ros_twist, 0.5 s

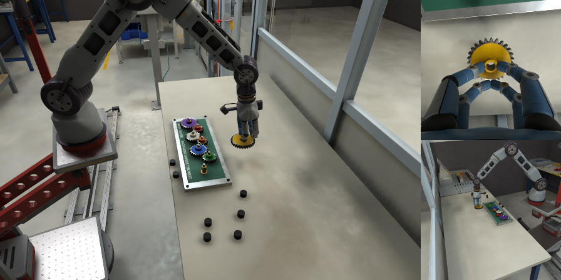R 822 -267 942, 10 -3 -99, 26 96 0, 17, tips 18 -16 146, 18 17 146, -18 4 142, -18 -5 142. Base. Camera 358 -970 1548, 33 73 -60, 91 -41 0

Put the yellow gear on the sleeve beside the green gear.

twist: {linear: {x: -0.205, y: -0.055, z: 0.004}, angular: {x: 0.01, y: -0.01, z: 0.08}}
gripper: {position: 0.002}
thumb: {thumb_x: 0.000, thumb_y: 0.002, thumb_z: -0.001}
index: {index_x: 0.000, index_y: -0.002, index_z: -0.003}
middle: {middle_x: 0.000, middle_y: -0.001, middle_z: -0.002}
ring: {ring_x: 0.000, ring_y: 0.002, ring_z: -0.002}
cmd_vel: {linear: {x: 0.000, y: 0.000}, angular: {z: 0.000}}
